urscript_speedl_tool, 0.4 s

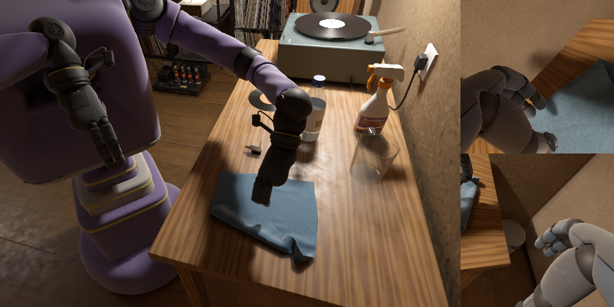R -255 345 400, 0 100 0, 48 0 -87, 83, tips 17 -11 104, 26 92 107, 7 92 107. L 62 491 382, -1 100 -3, 40 3 92, 31, tips 17 -17 106, 26 -64 107, 7 -64 107. Camera 566, -3 69 72, 100 4 0

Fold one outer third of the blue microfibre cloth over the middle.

speedl(in_tool([0.000, 0.000, 0.000, 0.00, 0.00, 0.00]), a=5) # right
rq_move(0) # right
set_thumb([0.000, 0.000, 0.000]) # right
set_index([0.000, 0.000, 0.000]) # right
set_middle([0.000, 0.000, 0.000]) # right
speedl(in_tool([0.119, 0.092, 0.009, -0.02, 0.00, 0.28]), a=5) # left
rq_move(160) # left
set_thumb([0.000, 0.000, 0.000]) # left
set_index([0.000, 0.000, 0.000]) # left
set_middle([0.000, 0.000, 0.000]) # left
